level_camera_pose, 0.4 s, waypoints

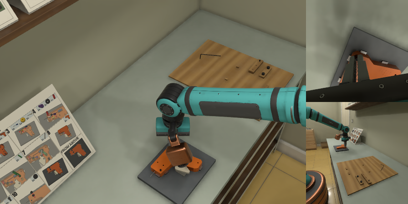R 34 1006 747, 0 100 0, 100 0 -2, 5. Camera 1060, -3 73 69, 100 4 0
R508751437500600500600500498005

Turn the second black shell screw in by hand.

R509752437500600500550500413006
